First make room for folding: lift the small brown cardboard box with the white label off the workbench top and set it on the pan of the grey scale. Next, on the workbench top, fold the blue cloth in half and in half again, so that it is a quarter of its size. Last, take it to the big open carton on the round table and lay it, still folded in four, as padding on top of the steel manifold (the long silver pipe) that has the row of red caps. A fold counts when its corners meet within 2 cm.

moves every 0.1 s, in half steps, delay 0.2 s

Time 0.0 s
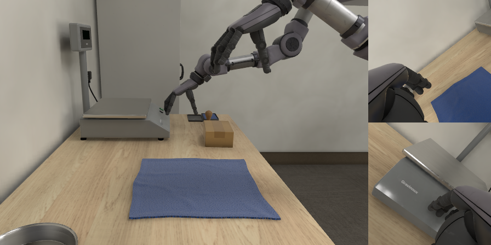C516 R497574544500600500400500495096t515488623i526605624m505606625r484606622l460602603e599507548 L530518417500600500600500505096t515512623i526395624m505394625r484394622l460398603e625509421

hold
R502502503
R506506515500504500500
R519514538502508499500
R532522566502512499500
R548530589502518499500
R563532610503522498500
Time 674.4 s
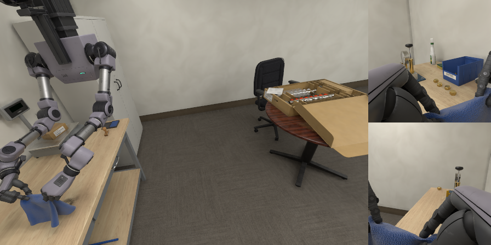C534 R303642347563575480505470405001t515530624i521549625m505545562r488543555l472540551e275597459 L332642346438577486517530594000t514467625i521451625m505455563r488457555l472460551e366596454

R501522575 L501522575
R501526578499500498500 L501526578
R504532578 L501530578
R502534572 L500534573
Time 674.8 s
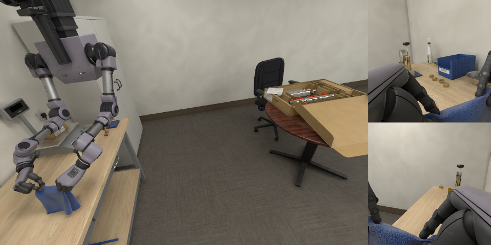C534 R303649363563575478505468405001t515530624i521549625m505545562r488543555l472540551e277605475 L332649362438577485517532593000t514467625i521451625m505455563r488457555l472460551e366605471

R502540569 L501542570
R501548568 L501548568
R502554562504500499500 L502554562503500500500
R502558558 L502556558506500501500
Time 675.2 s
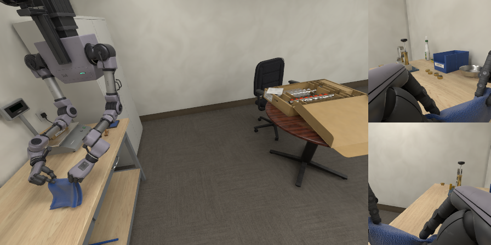C534 R304656378563575478505467406001t515531624i521549625m505545562r488543555l472540551e278609489 L332656377437577485517532593000t514467625i521451625m505455563r488457555l472460551e365609485

R502560555507498500500 L500560556506500501500
R500560556507498500500 L502558555507500500500
R500556559512500499500 L502558558512500499500
R502552558513500501500 L502552555513500501500
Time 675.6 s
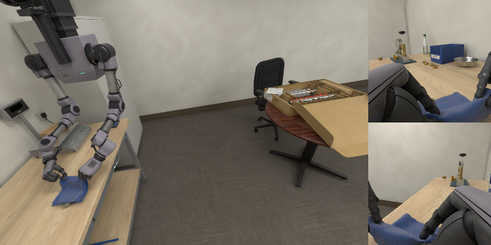C534 R304667390563575480505470405001t515531624i521548625m505545562r488543555l472540551e277611498 L333667389437577487517530594000t514467625i521451625m505455563r488457555l472460551e366611494

R502536548510500500500 L502538548
R501522536 L502522538504500499500
R501512529 L500510527
R501508522 L499508523
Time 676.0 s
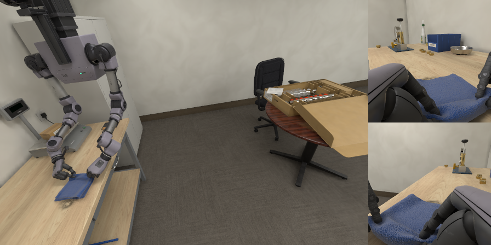C534 R304678402563576486505477403001t514530624i520548625m505545562r488543555l472540551e277611504 L333678401437577492517523596000t514467625i521451625m505455563r488457555l472460551e367612500

R499504513
L501502504
hold
hold
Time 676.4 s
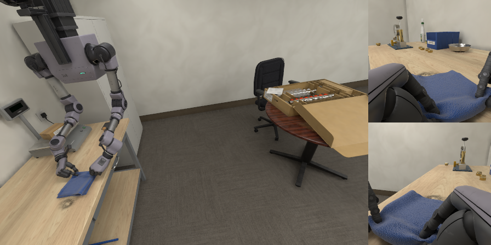C534 R305679406563576486505478403001t514530624i520548625m505545562r488543555l472540551e277611508 L333679405437578493517522596000t514467625i521451625m505455563r488457555l472460551e367612504

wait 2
Rt502512497i499489495m500500501r500500501 Lt502487496i499512495r500501501
Rt501506498i500500499m500499504r500499504l500499503 Lt502495498i500501499m500501504r500502504l500501503
Rt501497500i501515501m500500507r500498508l500499504 Lt501505500i501486501m500502508r500503507l501502506
Rt501492500i502521500m500499509r500499507l501497506 Lt501510500i502477502m500501507r500503508l500501506
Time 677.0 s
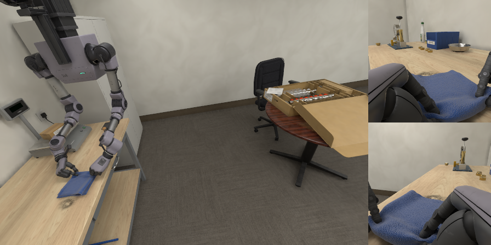C534 R304679406563576486505478403001t514530624i521549625m505545563r488543556l472540551e277611508 L333679405437578493517522596000t514467625i521451625m505455563r488457556l472460551e367612504

Rt501491501i502520500m500499508r500499506l500498506 Lt501511500i502479499m500500506r500502507l500501505
Ri501514499r500499504l500499505 Lt500507500i501485498m500500505r500500504l500501504
Rt500498500i501504500 Lt500502500i500496499
Li500501501m500500502
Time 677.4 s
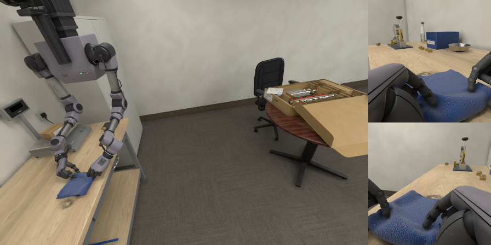C534 R304679406563576486505478403018t515523625i523570625m505543573r489541564l473537558e277611508 L333680406437578493517522596019t515477624i523430626m505457572r489461565l473462558e367612504

Ri500498501
hold
hold
hold
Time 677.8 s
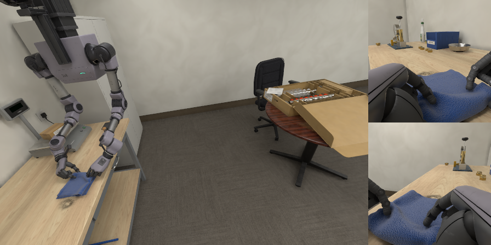C534 R304679406563576486505478403020t515522624i523571626m505543574r489540566l473537560e277611508 L333680405437578493517522596020t515478625i523429626m505457575r489460566l473463560e367612504

R479472519t499497500i500502500 L522472517t500502500i500498500
R458442537504504502500i500503500 L543444536503496498500t500503500i500497500
R443430550511508505500t500497500 L558432547509490496500
R438432544515510507500 L560432541514486492500
R433432537517514507500 L565430533516484491500
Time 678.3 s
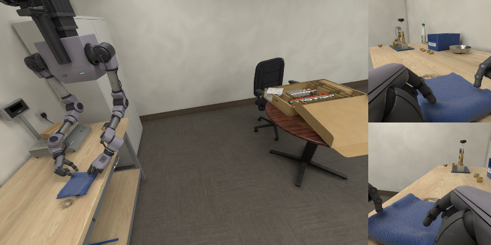C534 R300674410563577486505479402022t515521624i523573626m505543574r489540566l473537560e276611514 L337674409438578493516522596022t515479625i523428626m505457575r489460566l473463560e369611510

R429434538519516509500 L567432536519480492500
R430434540521516509500 L568434538520480491500
R429434538521516509500 L567432536522480489500
R430434537521516509500 L567432533522480489500
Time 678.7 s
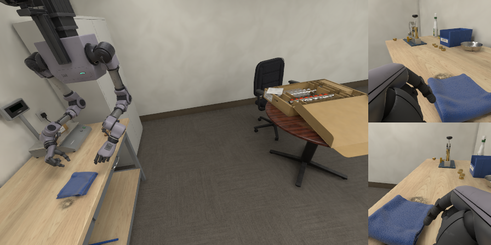C534 R287660418557581490496490401024t515519624i523574626m505543574r489540566l473537560e273609526 L350660417443582495506511599024t515481625i523426626m505457575r489460566l473463560e371610522

R435438536520514511500 L564438531520480491500
R457460523515508507500 L541460520513486494500
R481484508507504503500 L516482508
hold
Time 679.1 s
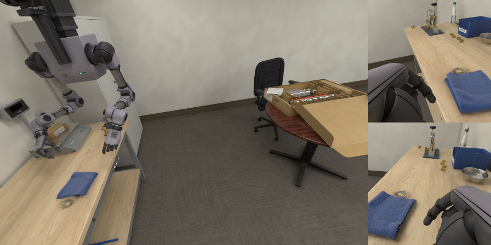C534 R273647426551586496486503401024t515519624i523574626m505543574r489540566l473537560e265608533 L364647424449586499492496600024t515481625i523426626m505457575r489460566l473463560e378608529

hold
hold
hold
R483516475496488491500
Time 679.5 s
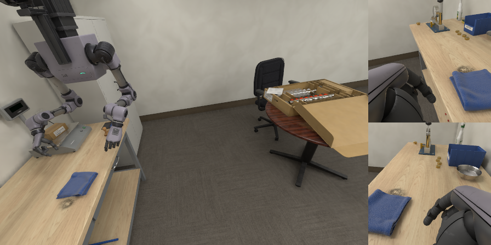C534 R271645427550587497484506401024t515519624i523574626m505543574r489540566l473537560e263608533 L366645425450587500489494599024t515481625i523426626m505457575r489460566l473463560e379608530

R465534454493476483500
R446540440491470480500
R449542441489470478500
R450542440489472478500
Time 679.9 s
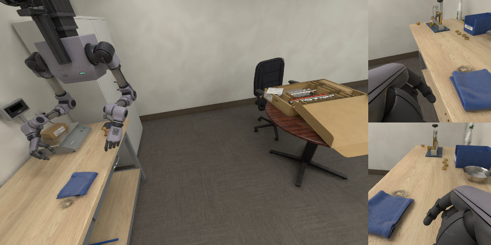C534 R267650422556583500495504400024t515519624i523574626m505543574r489540566l473537560e251608529 L366645425450587500489494599024t515481625i523426626m505457575r489460566l473463560e379608530

R449542438489472478500
R449542438491472477500
R450540440489472478500
R459532448492478481500
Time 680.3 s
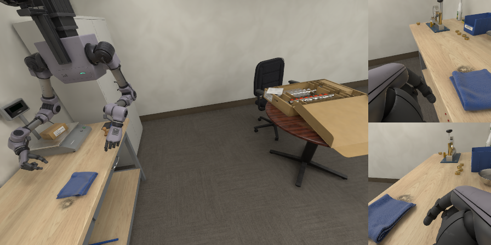C534 R257658410568573508516496401024t515519624i523574626m505543574r489540566l473537560e232605511 L366645425450587500489494599024t515481625i523426626m505457575r489460566l473463560e379608530

R468524459492482486500
R474524467495484489500
R482518474496486491500
hold
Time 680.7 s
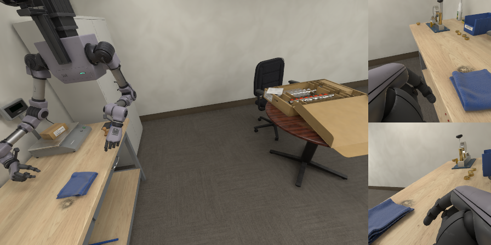C534 R250664400575565515530487406024t515519624i523574626m505543574r489540566l473537560e228601485 L366645425450587500489494599024t515481625i523426626m505457575r489460566l473463560e379608530

hold
hold
R500502500
hold
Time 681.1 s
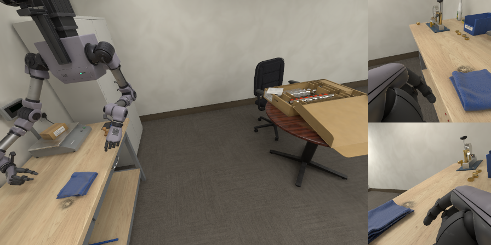C534 R248666398576562518534485407024t515519624i523574626m505543574r489540566l473537560e229596471 L366645425450587500489494599024t515481625i523426626m505457575r489460566l473463560e379608530

hold
B503502500
B513507500
B527514500
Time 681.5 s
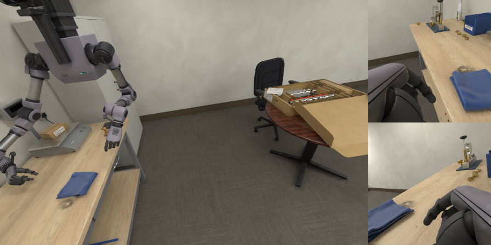C534 R248666398576563518534485407024t515519624i523574626m505543574r489540566l473537560e229596471 L366645425450587500489494599024t515481625i523426626m505457575r489460566l473463560e379608530

B541520500
B549525500
B549525500
B544523500
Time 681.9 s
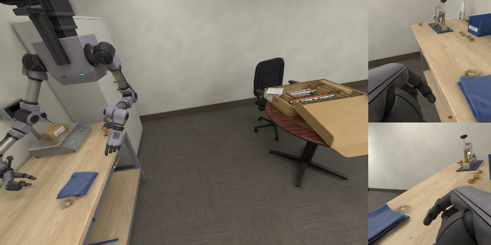C534 R254666386576562518534485407024t515519624i523574626m505543574r489540566l473537560e234596462 L372645413450587499489495599024t515481625i523426626m505457575r489460566l473463560e383608521

B532516500
L498502504 B517509500
hold
hold
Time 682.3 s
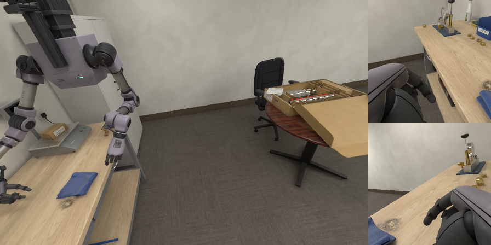C534 R262666368576562518534485407024t515519624i523574626m505543574r489540566l473537560e243596444 L380645395450587499490495599024t515481625i523426626m505457575r489460566l473463560e392608502

hold
hold
hold
hold
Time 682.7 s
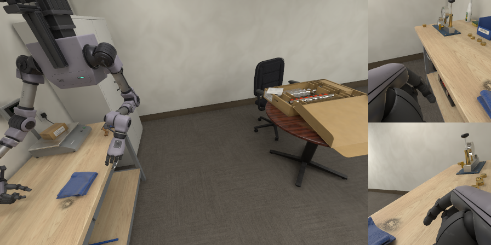C534 R262666369576563518534485407024t515519624i523574626m505543574r489540566l473537560e243596443 L380645396450587500489494599024t515481625i523426626m505457575r489460566l473463560e393608501

R516502501506506505500t500503500i500497500 L489508481497514502500
R531502503513510508500t500504499i500496499 L477518460494528502500
R542502504516514508500t500508499i499492499m500500498r500500498l500501498 L474522450492534503500
R541500503514514510500t500502500i500498500m500501500r500500499l500501500 L473520448492534503500
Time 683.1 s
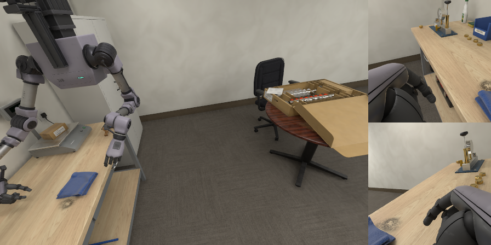C534 R263666369575564518532489406022t515520624i523572626m505543574r489540566l473537560e243597445 L378646394450586502496496600024t515481625i523426626m505457575r489460566l473463560e393608500

R540502504515514511500t500502500i500497500m500500499 L473520448492534503500
R541502503515514511500t500498501i500502501m500500501r500500501l500500501 L473520451492534503500
R541500503515514511500 L471520449492534503500
R541500503514514510500i500502500 L473520451491534501500
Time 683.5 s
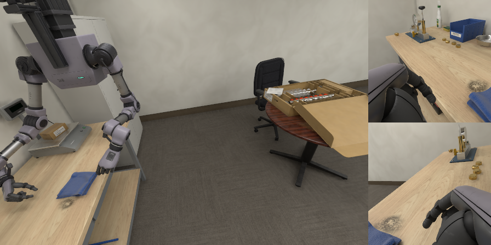C534 R272667370572567518523501403016t515525624i522568625m505544573r489540565l473538560e249604456 L373651384450586510520501598024t515481625i523426626m505457575r489460566l473463560e396611485

R541502503516514508500 L471520449491534501500
R541502503516514508500 L471520449492534503500
R541502503515512511500 L471520449492534503500
R540502504515512511500 L473520451492534503500
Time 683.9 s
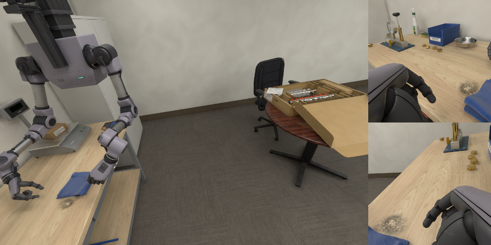C534 R280667371569570519513514402018t515523625i522570626m505544574r489540566l473538560e257608462 L367655374451586517543507590024t515481625i523426626m505457575r489460566l473463560e396612469

R541502503515514511500 L471520452492534503500
R541504503515514511500 L471520449491534501500
R547508504517512510500 L471520449491534501500
R548516503516512508500 L473520451492532503500
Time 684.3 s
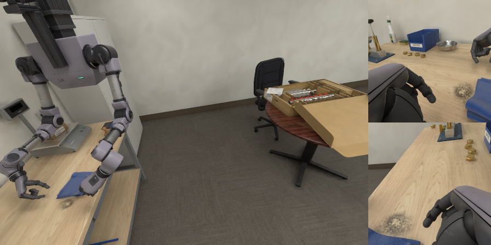C534 R288667371566573520502525403018t515523625i523570625m505544574r489540566l473538560e267610464 L361660364454586524564513576024t515481625i523426626m505457575r489460566l473463560e394609451

R547526501509508506500 L472520454492532503500
R539536500505504504500 L476518456491530501500
R524530500 L481512469494522502500
hold
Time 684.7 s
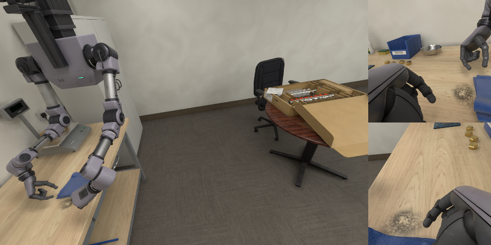C534 R297672372564574522494533406019t515523625i523570625m505544574r489540566l473538560e279611463 L355664354459586529579518558024t515481625i523426626m505457575r489460566l473463560e390599429

hold
hold
R500500500
hold
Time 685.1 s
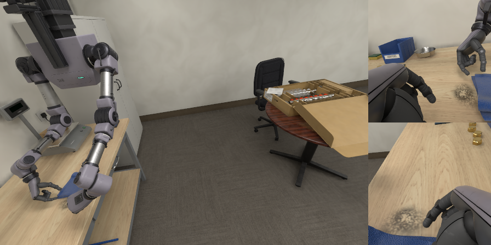C534 R300674372563574522493534406019t515523625i523570625m505544574r489540566l473538560e282611462 L354665352460586531583520552024t515481625i523426626m505457575r489460566l473463560e389590417

R500504500
R500518500
R500528500
R500528500498500501500
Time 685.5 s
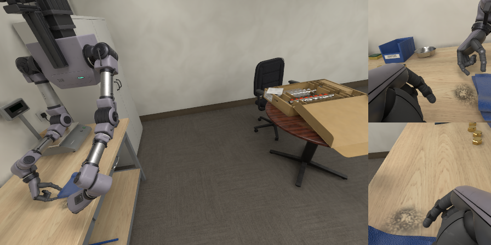C534 R300675372563574522493534406019t515523625i523570625m505544574r489540566l473538560e282611462 L354665351460587530583520552024t515481625i523426626m505457575r489460566l473463560e389590417

R500520500
R500510500
hold
hold
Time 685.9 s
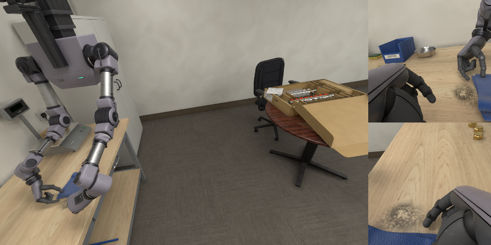C534 R300680372563575522493533406019t515523625i523570625m505544574r489540566l473538560e282610461 L354665351460587530583520552024t515481625i523426626m505457575r489460566l473463560e389590417

hold
R501502502
R500504503502500499500
R500506503
R499506498
hold
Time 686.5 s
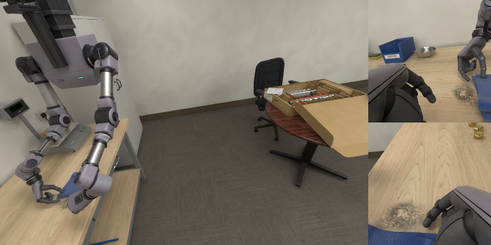C534 R300681372563574522493534406018t515523625i523570625m505544574r489540566l473538560e282610461 L354665351460587531583520552024t515481625i523426626m505457575r489460566l473463560e389590417

R500502500
hold
Rt499501499
R500500500
hold
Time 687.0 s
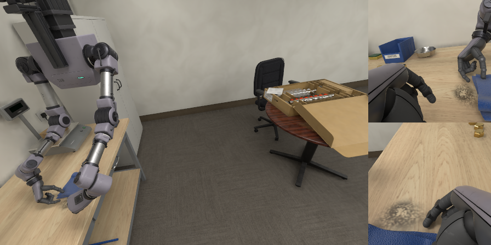C534 R300681372563574522493534406018t515523624i523570625m505544574r489540566l473538560e282610460 L354665351460587530583520552024t515481625i523426626m505457575r489460566l473463560e389590417

Rt500502500i500498500
R500500503t500504500i500496500
R501500504i500496500
R502498506t500504500i500495500
R502498506t500504500i500495500
R500498507
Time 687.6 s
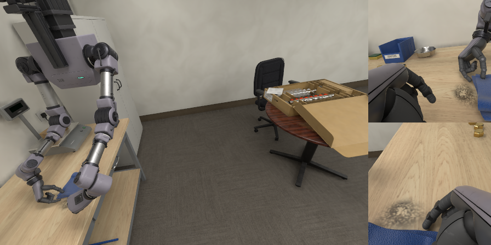C534 R300681373563574522493534406014t515526624i522566625m505544574r489540566l473538560e282610461 L354665351460587531583520552024t515481625i523426626m505457575r489460566l473463560e389590417

R500500507t500504500
Ri500497499
Rt500506499i499493498m500500498r500500498l500500498
Rt500510497i499489496m500500497r500500497
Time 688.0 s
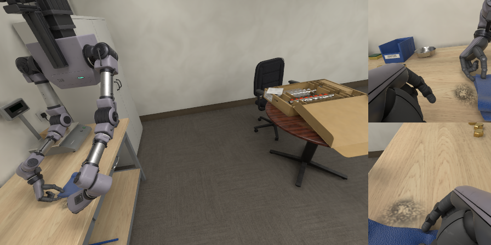C534 R300681374563574522493534406007t516530624i522562625m505544574r489540566l473538560e282611462 L354665351460587531583520552024t515481625i523426626m505457575r489460566l473463560e389590417

Rm500500497l500500497
Ri499495499m500500497r500500497
Rt500503499i500499500m500500497r500500497l500500498
Rt500501500m500500497l500500498
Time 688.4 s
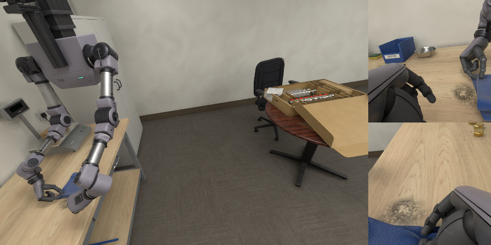C534 R300681374563574522493534406000t516537622i521552622m505544571r489540563l473538557e282611462 L354665351460587531583520552024t515481625i523426626m505457575r489460566l473463560e389590417

Ri500501501m500500497r500500497l500500498
R498498501t500500501i500501501
R497496507t500495501i501506502m500500501r500500501l500500501
R497494510t499489501i501513502m500500506r500500505l500500504
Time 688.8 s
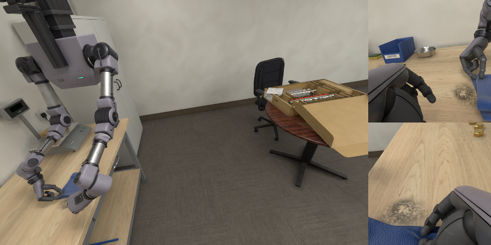C534 R300681374563574522493534406000t516536623i521553623m505544567r489540559l473538555e282611462 L354665351460587531583520552024t515481625i523426626m505457575r489460566l473463560e389590417

R499496508503500500500t499487501i501515501r500499506l500499505
R500496503t499489501m500500505r500500505
R500496503t500495500
R500496503503500500500
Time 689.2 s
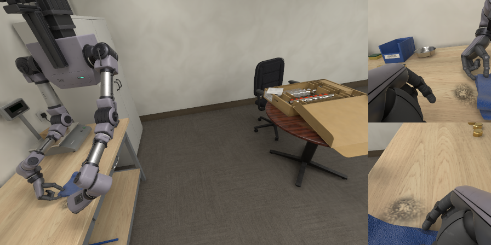C534 R299680375563574523493535407014t515526624i522567625m505544572r489539564l473537559e282611464 L354665351460587531583520552024t515481625i523426626m505457575r489460566l473463560e389590417

R498498504
hold
R500498503
hold
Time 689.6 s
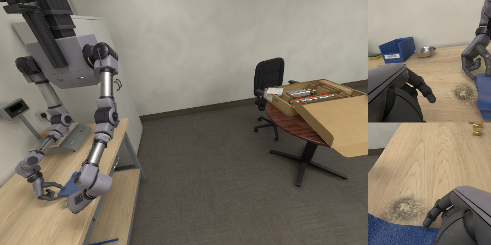C534 R299679376563574524493536407018t515523624i522569625m505543574r489540566l473537560e282611464 L354665351460587530583520552024t515481625i523426626m505457575r489460566l473463560e389590417

hold
hold
R500506503494500499500
R499510506487500499500
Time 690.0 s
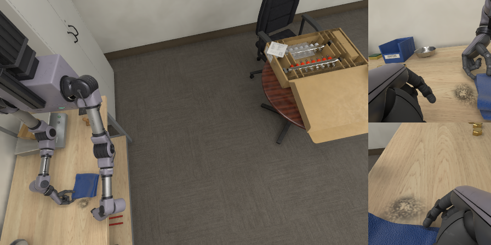C563 R282842290560574530502536407019t515523624i522569625m505543574r489540566l473537560e256774377 L339828271457587526577520560024t515481625i523426626m505457575r489460566l473463560e368753340

R499512507485500497500
R499510503485500497500
R499508503490500499500t500503500i500498500
Rt500507499i499494499m500500498r500500498l500501498
